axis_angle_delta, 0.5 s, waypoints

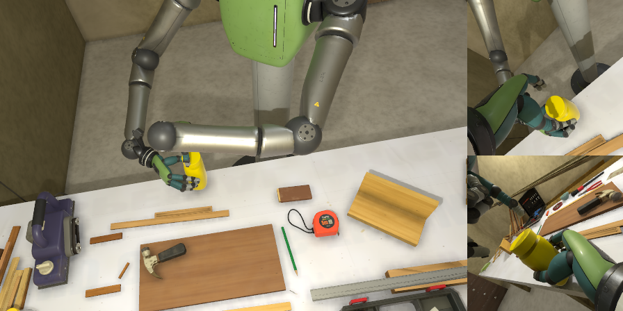R 456 -45 78, -61 76 -21, 78 63 0, 65, tips 15 10 125, 20 91 128, 4 87 125, -13 89 122, -28 90 109. L 453 -44 189, 0 1 -100, 87 50 0, 83, tips 15 2 124, 24 -96 125, 6 -96 125, -10 -40 66, -21 -39 59. Camera 879 439 1019, -46 -35 -82, -51 86 -7

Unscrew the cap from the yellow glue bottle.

right position: 0.0 0.0 0.0; rotation: -0.84 0.52 -0.13 0.1; gripper: 5.0; thumb: 0.3 4.2 -1.1; index: 0.0 -1.5 0.0; middle: 0.0 -1.8 -0.3; ring: 0.0 -0.1 0.0
left position: 0.1 0.0 -4.2; rotation: 0.37 0.62 0.69 0.1; gripper: 8.4; thumb: 0.0 0.0 0.0; index: 0.0 0.0 -0.1; ring: 0.0 0.0 0.0; little: 0.1 0.0 0.1
